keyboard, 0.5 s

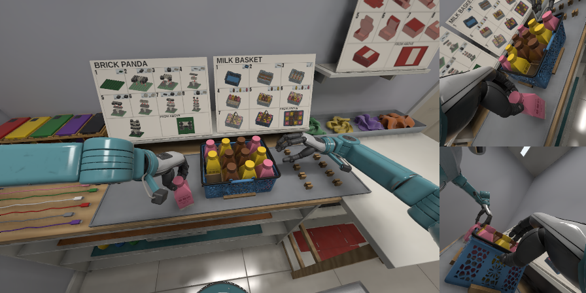R 227 383 360, -83 55 -10, -55 -82 14, 44, tips 15 17 124, 21 76 126, 4 76 125. L -123 377 243, 0 100 0, -39 0 -92, 24, tips 15 -26 124, 21 -66 125, 4 -65 125. Camera 517, 0 69 72, 100 0 0

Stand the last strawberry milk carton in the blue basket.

L> r4 x16 thumb 1 -4 -1 index 0 1 -1 middle 0 1 0
